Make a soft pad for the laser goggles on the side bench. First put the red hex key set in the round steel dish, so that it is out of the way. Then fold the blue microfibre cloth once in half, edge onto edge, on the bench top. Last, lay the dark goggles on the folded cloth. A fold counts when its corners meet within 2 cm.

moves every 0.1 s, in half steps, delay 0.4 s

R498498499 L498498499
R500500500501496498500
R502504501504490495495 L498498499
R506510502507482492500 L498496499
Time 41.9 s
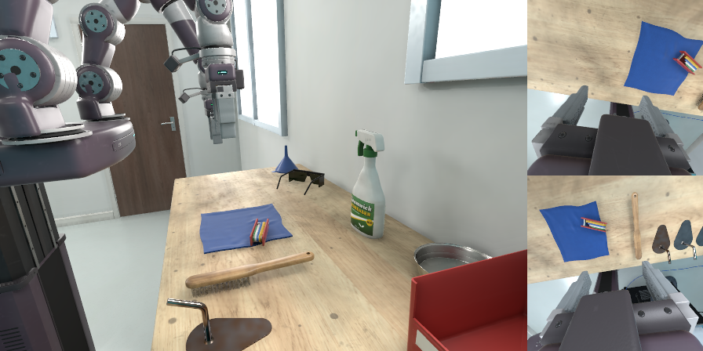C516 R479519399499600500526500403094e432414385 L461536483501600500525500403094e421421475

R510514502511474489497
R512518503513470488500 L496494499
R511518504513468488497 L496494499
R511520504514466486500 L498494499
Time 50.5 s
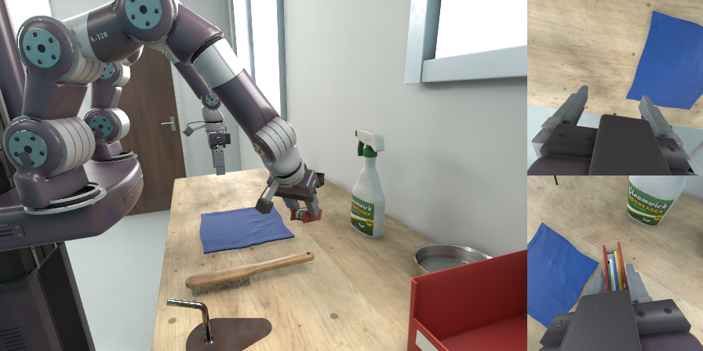C516 R526568402533583545580500440040e460469376 L461561483501600500525500403094e418449475

R583496456501540498500
R583496454499540497500
R583496454499542497500
R583496456499540497500
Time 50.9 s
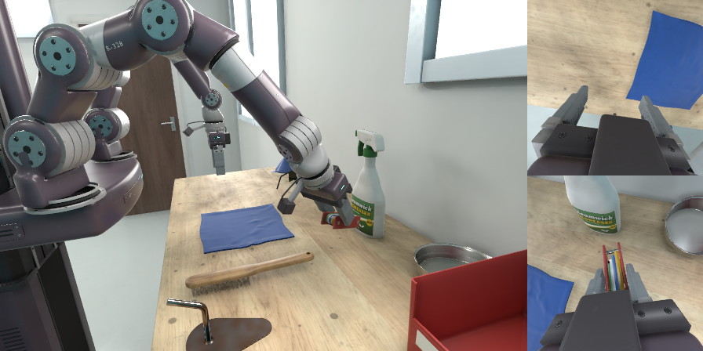C516 R544568393545583534560500420040e467474375 L461561483501600500525500403094e418449475

R583494456501540498500
R581494455501540498500
R581498455500540496500
R577514458500536496500
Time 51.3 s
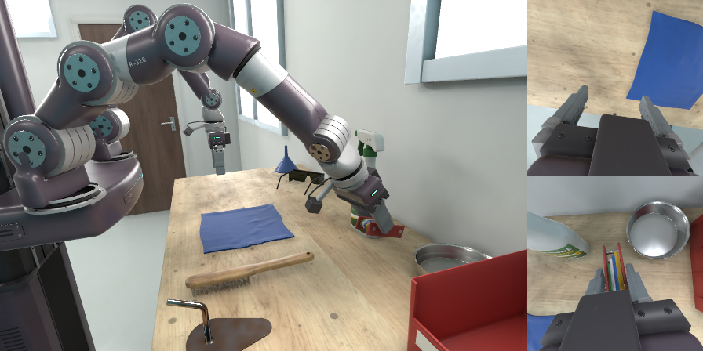C516 R561569383552583519535500406040e475480374 L461561483501600500525500403094e417449475

R567530462499530497500
R545538473499518497500
R523534486
R509520495
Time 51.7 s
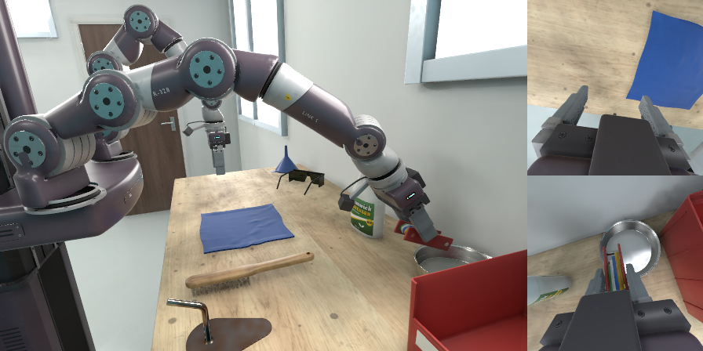C516 R578570374555583505508500400040e482496374 L461561483501600500525500403094e417449475

hold
hold
hold
hold
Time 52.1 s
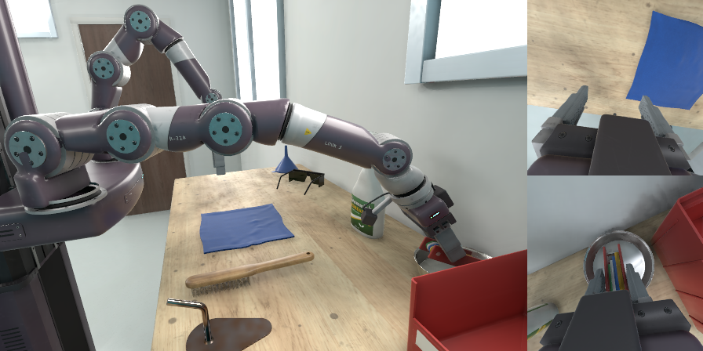C516 R585577370556583500500500400040e485515373 L461561482501600500525500403094e417449475

hold
R495494502
hold
hold
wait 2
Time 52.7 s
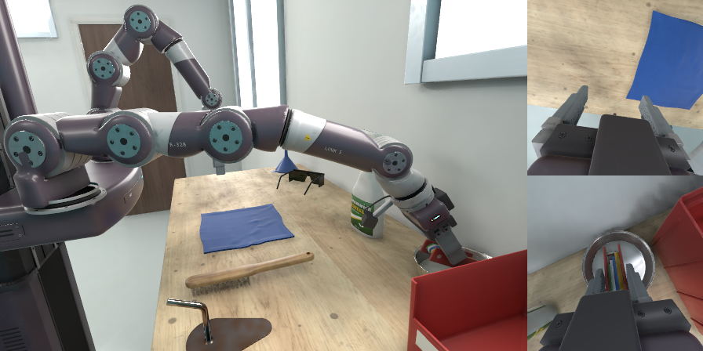C516 R585577370556583500500499400040e485515373 L461561483501600500525500403094e417449475

R496510499501502498500
R495522496
R495534496
R494534498
R496532500
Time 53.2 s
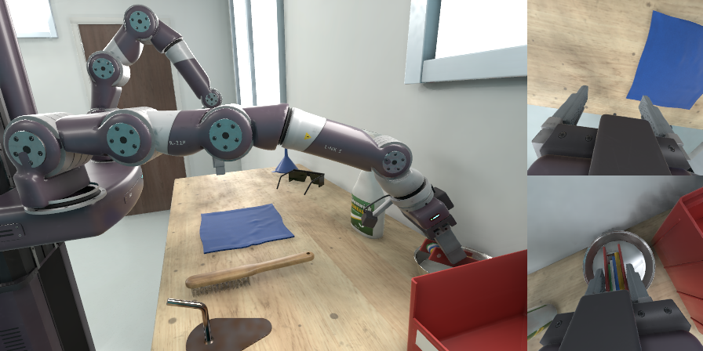C516 R585577370556583500500500400040e485515373 L461561483501600500525500403094e417449475

R496520500500500500514e496562499
R495510502502500501512e493546501
hold
hold
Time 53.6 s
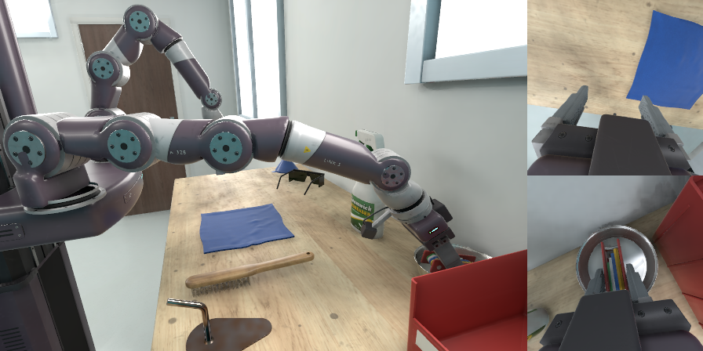C516 R585584369557582499499500400040e485523373 L461561483501600500525500403094e417449475

hold
hold
R496478500e507456499 L498502488500500500497
R496456500 L498504473500500500490
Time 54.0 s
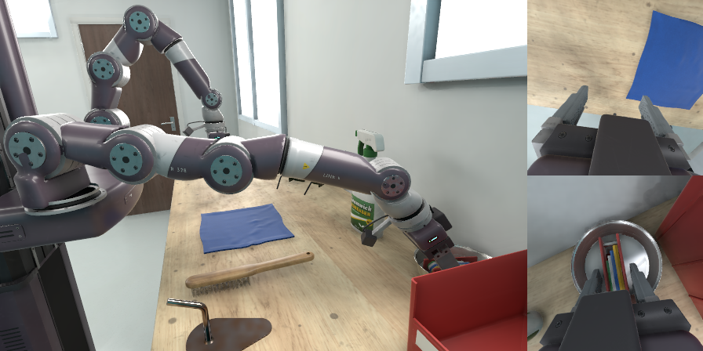C516 R585587369556583500499501400052e484529373 L461561483501600500525500403094e417449475

R489426506499500502500 L497506454
R474416516498498506497 L495506438500500500492
R449426536497494512507 L496508425
R422456555497492518497 L496510419498498499492
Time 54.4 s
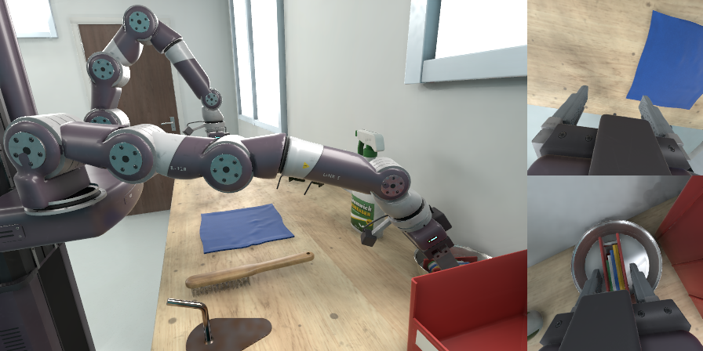C516 R586584369557582500499501400052e485521373 L461561481501600500525500403084e418449473

R408482568497490523500 L497512417
R404496571497490525495 L498512415498500499492
R404502571497490525500 L498512415
R404504571497488525500 L498512413497500501492
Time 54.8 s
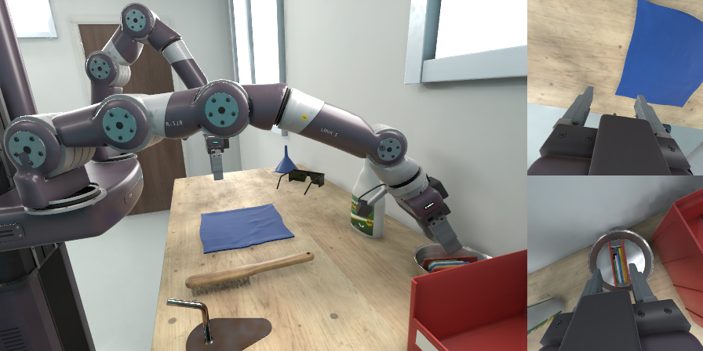C516 R579570374553585500502499400049e482495376 L461563467500600501525501403068e419450466

R403502571497488525500 L498512413
R403502571498490525495 L498512413498498499492
R403502571498490525500 L498512415
R403502571497490525497 L498512415498500499492
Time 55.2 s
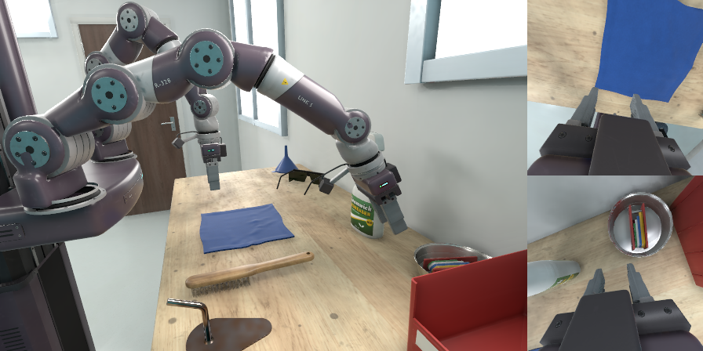C516 R560570388539592501509498400043e476481384 L461566449501600501526501403052e421452457

R404502571497490525500 L499516418
R404504571497488525500 L498522419497500501496
R406512568497488525500 L499534428
R410520563497490523496 L499544437
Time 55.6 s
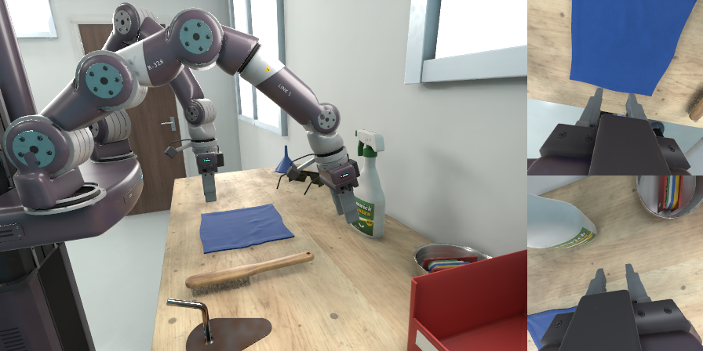C516 R540570402524597502517498401035e470474391 L461569431500600501527501404036e423456447

R426542550499494519500 L500550452498500499500
R445560534499496513500 L501550466
R467562517 L502542479
R484546507501498503500 L501532487498500499503
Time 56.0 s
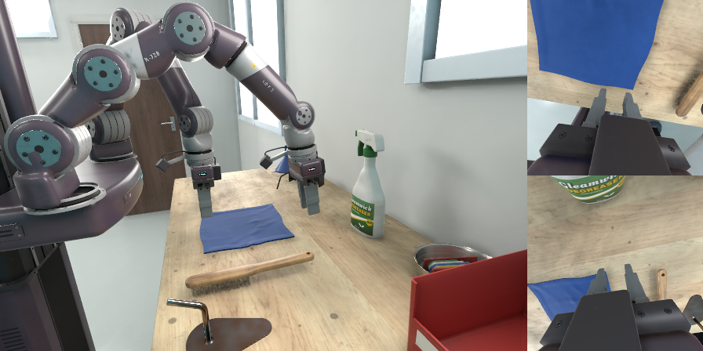C516 R521572416508600500525498403031e466471399 L461574415500600501527501404032e426463437

R490524503 L498516495
R495506502500500500500 L496504499498500499496
hold
hold
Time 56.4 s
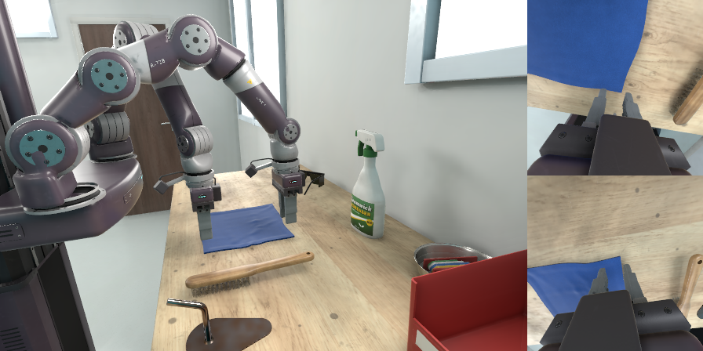C516 R512583422501600500527500404031e467477404 L462584409500600500527500404032e430470431

hold
hold
hold
hold
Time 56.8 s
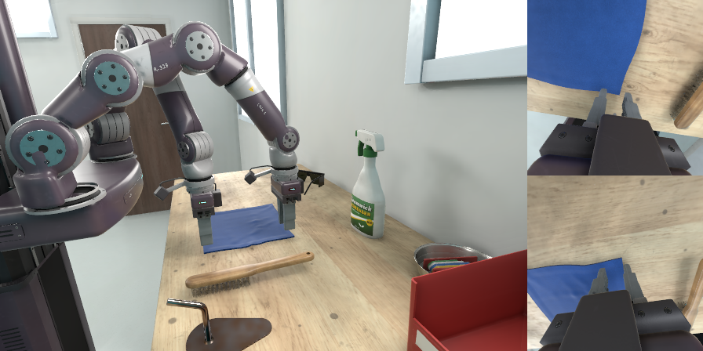C516 R511585422500600500527500404031e468477404 L462586408500600500527500404031e430470431

R498498499
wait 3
R499508502 L500508504
R500524504 L502522512
R501534507 L501532513
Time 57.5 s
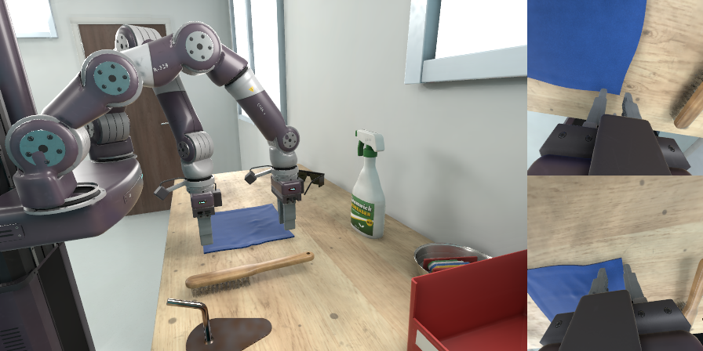C516 R511585422500600500527500404031e468477404 L462586408500600500527500404031e430470431

R501532507 L500532511
R499524504 L500524506
R497512501 L499514504
R496508500 L497506501
R496506500
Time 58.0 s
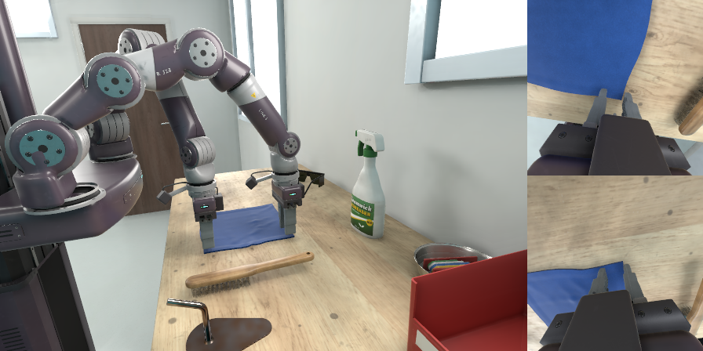C516 R512591423500600500527500404031e470482405 L462590410500600500527500404031e432474431

L497504501
R496504500
R495504502499500502493 L497502503500500500493
R494504504 L496502505
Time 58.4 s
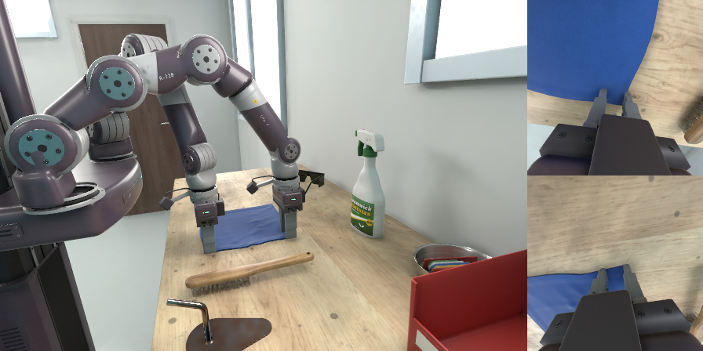C516 R512592423501600500527500404031e470483405 L463593410500600500527500404031e433475431

R493502506500500500494 L497502507500500500494
R494502509 L496502511
R494504509500500500494 L494502510500500500494
R494504509 L494502510
R493502508500500500496 L494502509502500501496
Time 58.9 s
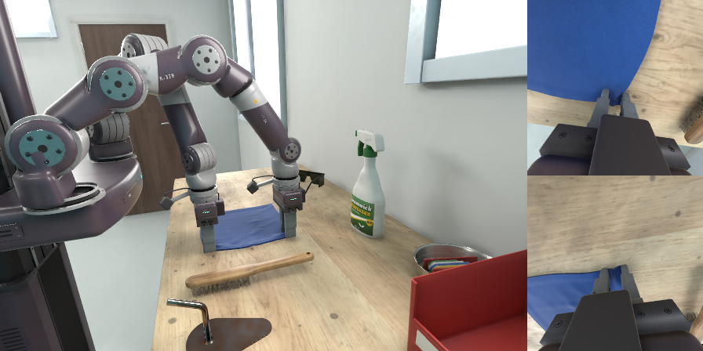C516 R512592424500600500527500404018e470483406 L462593411500600500527500404018e433475431

R493502508 L494502509
R494504509 L494504509500500500495
R494504509 L494502510
L494502510
